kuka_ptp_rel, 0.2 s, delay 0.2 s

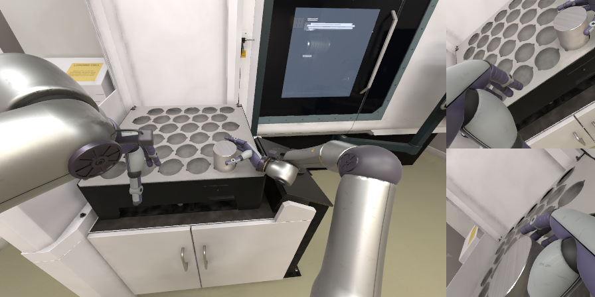R joints 24 24 99 104 59 -59, 583 -239 1102, 35 94 -1, 93 -35 15, 106, tips 17 -25 130, 29 123 133, 6 124 133, -18 123 130. L joints -53 6 98 -37 65 45, 390 47 1201, 0 0 -100, -97 25 0, 106, tips 17 12 136, 28 -115 137, 5 -116 138, -18 -116 134. Camera 54 -31 1466, 80 -29 -53, -34 -94 0

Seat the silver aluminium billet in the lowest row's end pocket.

R: PTP_REL {A1 2.21, A2 -4.16, A3 -0.21, A4 -3.67, A5 1.32, A6 5.33}
R: SET_thumb({thumb_x 1.5, thumb_y -0.2, thumb_z 0.1})
R: SET_index({index_x -0.1, index_y -1.5, index_z 0.5})
